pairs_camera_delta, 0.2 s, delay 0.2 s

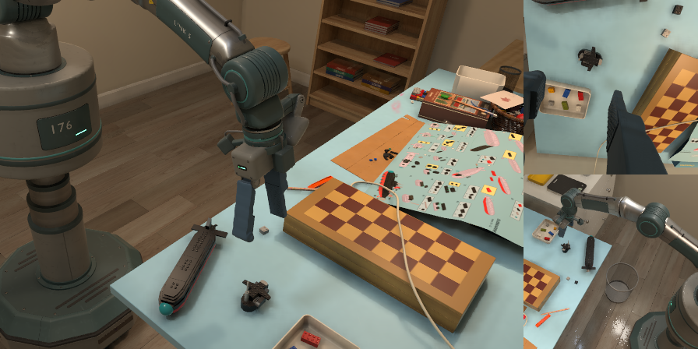R 25 64 814, 14 83 53, 62 -49 61, 78. Camera 697, 9 -83 -56

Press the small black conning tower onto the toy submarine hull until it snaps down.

position x=-3 y=+30 z=+20
